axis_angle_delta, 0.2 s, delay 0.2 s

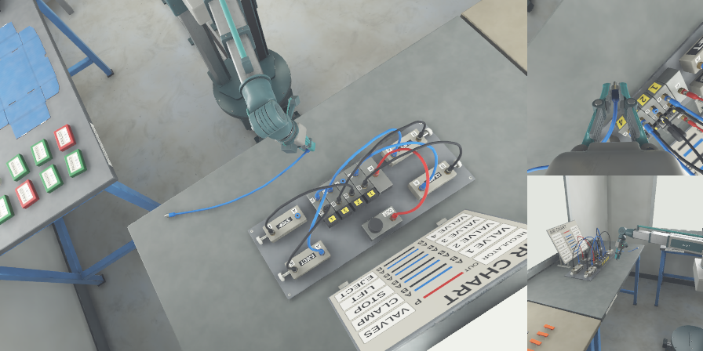R 770 -76 76, 13 33 -94, 63 70 33, 12. Base. Camera 1158 -243 1066, -36 1 -93, 51 84 -19

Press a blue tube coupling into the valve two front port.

position: 3.7 1.0 1.6; rotation: -0.59 -0.58 0.56 20.5; gripper: 0.0
base: 0.0 0.0 0.0
